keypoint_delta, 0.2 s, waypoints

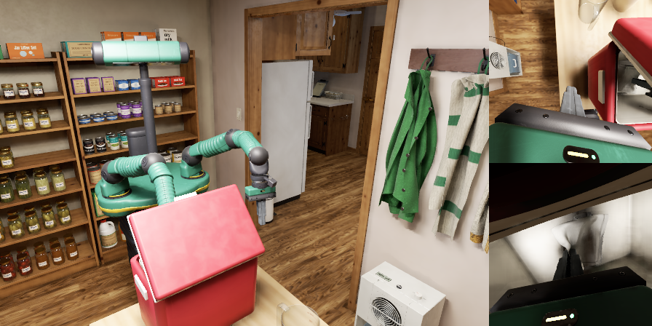R -202 857 945, 18 98 -8, 85 -11 52, 4. L 65 651 1118, 5 99 -14, -94 0 -34, 0. Base. Camera 944, 0 34 94, 100 1 0

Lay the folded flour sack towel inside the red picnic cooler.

R498518496463497477471505481 L500500500500500499500500499 B500500500
